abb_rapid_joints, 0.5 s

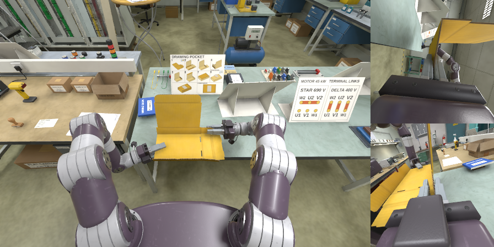R joints 19 71 16 62 -108 -100 33, 510 -125 191, -2 100 -1, 100 2 -7, 18. L joints 24 56 33 97 -89 -90 -96, 428 109 162, 42 -91 0, 0 0 100, 7. Torso joints 806. Base. Head 0 50. Camera 21 0 828, 64 0 -77, 0 -100 0
T_ROB_R: MoveAbsJ [19.3,70.6,16.0,62.2,-108.1,-100.3,33.1], vmax, fine, tool0;
T_ROB_R: g_MoveTo 17.7;
T_ROB_L: MoveAbsJ [24.3,55.8,33.5,96.6,-89.2,-90.1,-96.1], vmax, fine, tool0;
T_ROB_L: g_MoveTo 6.5;
Set_torso [806.1];
Set_base [0.0,0.0,0.0];
Set_head [-0.1,50.0];

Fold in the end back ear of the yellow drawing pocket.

T_ROB_R: MoveAbsJ [18.7,62.2,16.5,67.7,-115.0,-91.4,38.1], vmax, fine, tool0;
T_ROB_R: g_MoveTo 36.2;
T_ROB_L: MoveAbsJ [24.3,56.0,33.4,96.4,-89.6,-90.3,-95.9], vmax, fine, tool0;
T_ROB_L: g_MoveTo 0.3;
Set_base [0.0,0.1,0.0];
Set_head [0.0,50.0];
